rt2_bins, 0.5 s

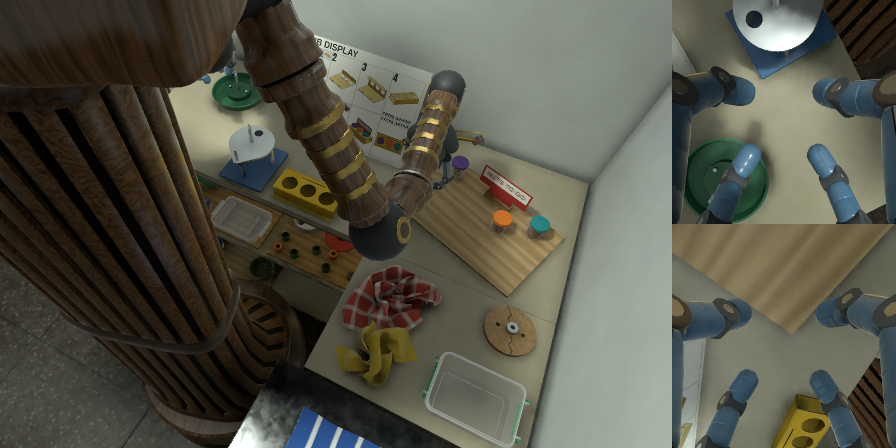R 379 -573 147, 0 0 -100, -72 69 0, 80, tips 0 -50 179, 49 0 179, 0 49 179, -49 0 179. L 538 66 247, -31 -31 -90, -95 3 31, 72, tips 0 46 179, 46 0 179, 0 -45 179, -46 0 178. Base. Camera -476 -468 1099, 55 8 -83, 19 -98 3

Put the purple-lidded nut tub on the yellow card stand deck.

0 128 128 123 128 128 128 151 128 128 128 128 128 128 128 128 128 128 128 128 128 128 122 128 128 128 161 128 128 128 128 128 128 128 128 128 128 128 128 128 128 128
